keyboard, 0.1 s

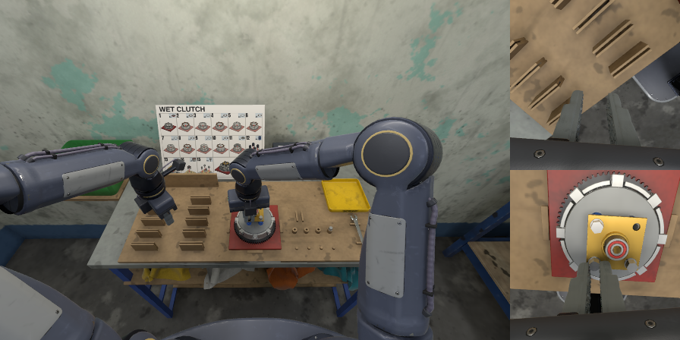R -18 610 386, 0 100 0, 99 0 16, 9. L -251 559 355, 0 100 0, 71 0 -70, 24. Base. Camera 723, 0 72 70, 100 0 0

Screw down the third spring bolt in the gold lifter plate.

R> a2 e13 x9
